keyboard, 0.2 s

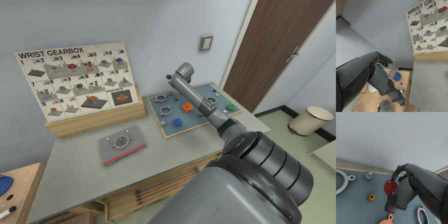R 96 462 664, 2 100 2, 22 -2 97, 27, tips 16 17 108, 27 76 109, 6 44 67, -13 41 59. L -437 170 120, 0 100 0, 88 0 -47, 96, tips 17 13 122, 29 -106 123, 6 -107 125, -18 -107 121. Base. Head -38 45. Camera 532, 0 71 71, 100 0 0

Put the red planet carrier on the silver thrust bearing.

R> a35 r4 s29 q4 x15 thumb 1 1 0 index 0 -1 0 middle 0 1 -1 ring 0 1 0
